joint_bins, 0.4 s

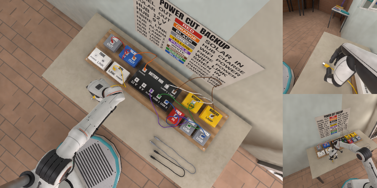R joints -27 42 86 21 76 -115, 490 380 58, -25 -10 -96, -23 97 -4, 9, tips 25 45 155, 25 89 157, 9 61 106, -14 57 94, -30 56 85. Torso joints 487. Base. Camera 651 96 1277, 7 13 -99, 86 -51 0

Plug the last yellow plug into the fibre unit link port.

137 138 124 138 148 114 16 128 128 128 128 128 128 128 128 128 128 128 128 128 128 128 128 128 128 128
